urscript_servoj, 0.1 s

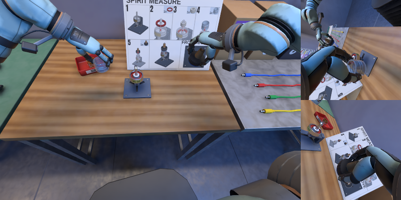R joints 116 106 -101 137 -128 50 -147, 462 -269 188, 28 -3 -96, 89 39 25, 44, tips 15 10 104, 17 66 105, 4 66 106. L joints 78 42 -38 91 -110 100 89, 517 47 173, 28 -13 -95, 42 91 0, 38, tips 13 -14 104, 18 -65 105, 3 -65 105. Torso joints 221. Base. Camera 148 -21 453, 55 -17 -82, -24 -97 4
servoj([2.0284, 1.8456, -1.7548, 2.3896, -2.2412, 0.8757, -2.5642]) # right
rq_move(116) # right
set_thumb([0.015, 0.010, 0.104]) # right
set_index([0.017, 0.066, 0.105]) # right
set_middle([0.004, 0.066, 0.106]) # right
servoj([1.3590, 0.7368, -0.6560, 1.5816, -1.9275, 1.7416, 1.5598]) # left
rq_move(133) # left
set_thumb([0.013, -0.014, 0.104]) # left
set_index([0.018, -0.065, 0.105]) # left
set_middle([0.003, -0.065, 0.105]) # left
set_torso([0.221])
set_base([0.000, 0.000, 0.0000])

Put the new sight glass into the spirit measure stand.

servoj([2.0286, 1.8467, -1.7548, 2.3898, -2.2396, 0.8743, -2.5651]) # right
rq_move(163) # right
set_thumb([0.015, 0.043, 0.095]) # right
set_index([0.017, 0.046, 0.101]) # right
set_middle([0.005, 0.054, 0.103]) # right
servoj([1.4519, 0.6216, -0.6989, 1.4893, -1.9251, 1.7357, 1.5455]) # left
rq_move(182) # left
set_thumb([0.014, -0.029, 0.102]) # left
set_index([0.017, -0.055, 0.104]) # left
set_middle([0.003, -0.061, 0.105]) # left
set_base([0.000, 0.000, 0.0003])
